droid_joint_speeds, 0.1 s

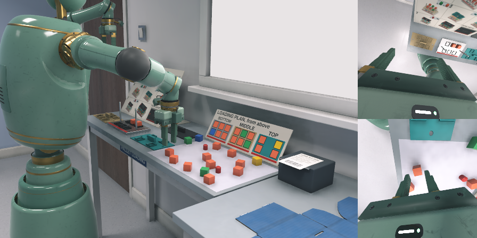R joints 40 88 -53 128 99 -86 -39, 344 -388 58, 0 1 -100, 96 27 0, 37. L joints 138 64 -100 111 164 -135 99, 424 324 358, 0 0 -100, 0 -100 0, 110. Torso joints 254. Base. Camera -283 -1366 441, 55 80 -25, 83 -56 0

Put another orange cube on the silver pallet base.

[-0.11, -0.10, -0.07, -0.09, -0.21, 0.12, -0.02, 0.66, 0.01, 0.01, 0.00, 0.01, 0.00, 0.00, 0.00, 0.00, 0.000, 0.000, 0.000, 0.00]
